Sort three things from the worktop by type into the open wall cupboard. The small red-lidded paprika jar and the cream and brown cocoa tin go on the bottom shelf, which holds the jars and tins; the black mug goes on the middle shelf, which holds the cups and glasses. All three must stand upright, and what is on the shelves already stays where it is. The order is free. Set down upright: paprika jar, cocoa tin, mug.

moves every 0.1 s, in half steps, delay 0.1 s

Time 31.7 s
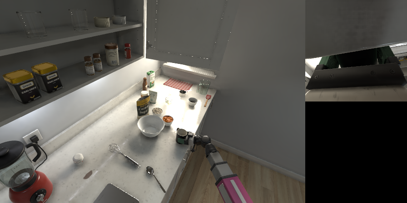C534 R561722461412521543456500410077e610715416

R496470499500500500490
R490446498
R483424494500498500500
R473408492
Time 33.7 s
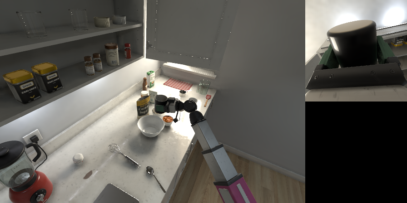C534 R513636448409521536463500407077e569641412

R438410483500498500500
R438410483500496500500
R438410483
R438410483501498502500
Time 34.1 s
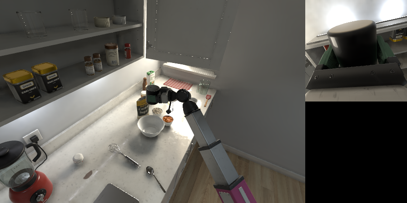C534 R500617445409522534465500406077e557623411

R436410483501496502500
R438410483
R438410483500498500500
R438412483500498500500
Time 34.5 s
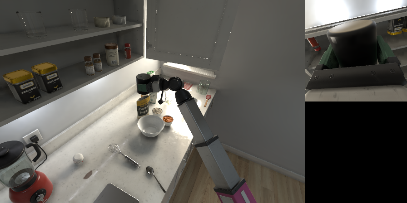C534 R486598441408521533466500406077e545605410

R438410483500496500500
R438410483
R438410483
R438410483502496500500
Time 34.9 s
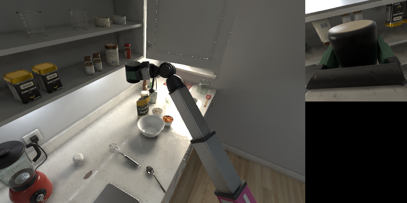C534 R473579438407521531468500405077e532587408

R438412483
R438412483500496502500
R438410483
R438410485500498500500
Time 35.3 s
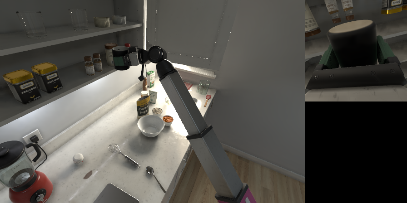C534 R460560434407521529470500404077e520569407

R436410483500498500500
R438410483500496500500
R440412484
R446420485501498502500
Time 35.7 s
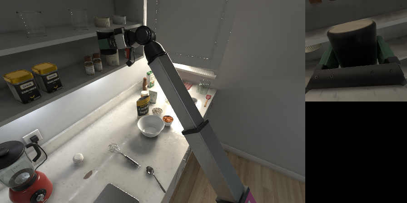C534 R446541431406522527472500404077e507551406

R450430486501498502500
R460440488
R467450492500498500500
R479466493
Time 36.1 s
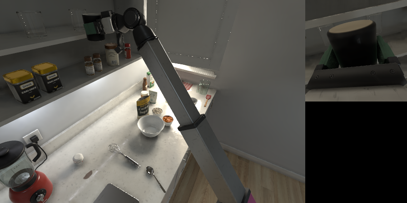C534 R436527428406521526473500404077e496536404

hold
R500496500
hold
hold
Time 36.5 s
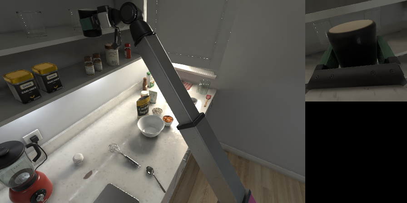C534 R434524427406521526474500403077e494532404

hold
hold
hold
R501498502
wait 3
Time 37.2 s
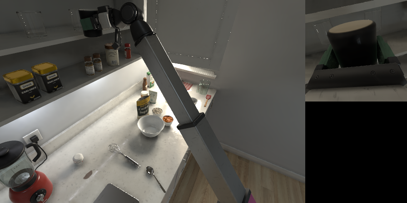C534 R435525428406521526474500403077e494533404

R495496505500492500500
R487494509500484500500
R478494515500482500500
R467496517500482500500
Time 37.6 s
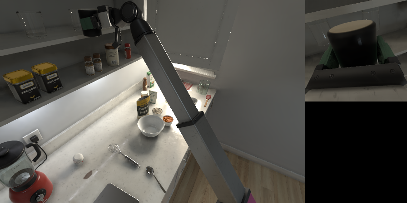C534 R433524429404521519481500402077e493532408

R450500521500488500500
R434500526
R428500524
R429498522
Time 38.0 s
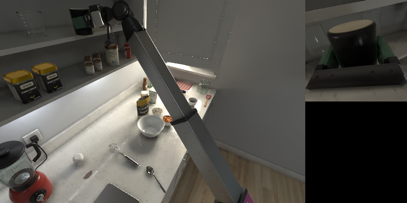C534 R421525434403521512488500401077e484532416

R433500521
R440500521
R448500519
R455500516
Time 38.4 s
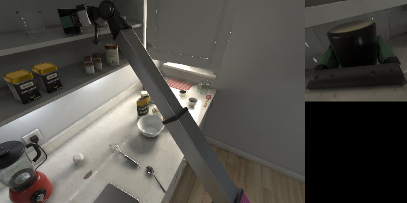C534 R407525438403521512488500401077e471532421

R462502512
R467502511
R473502508
R480502506
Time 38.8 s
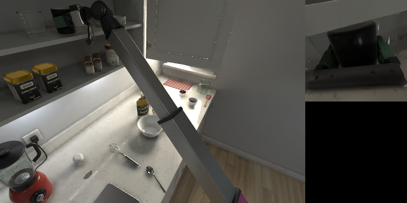C534 R399526441403521512488500401077e462532423

R491500502
R498498501
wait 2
R500498500
R500504500
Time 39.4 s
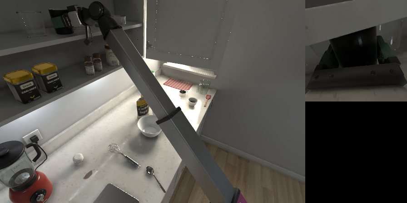C534 R397527442403521512488500401077e460533424

R500508500
R500508498
R500498500
hold
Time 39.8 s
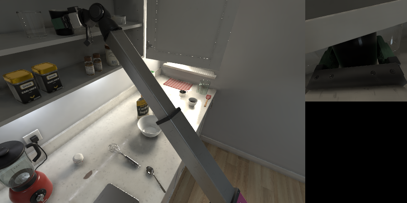C534 R397528442403520512488500401077e460534424

hold
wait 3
R500498498500500500517
hold
hold
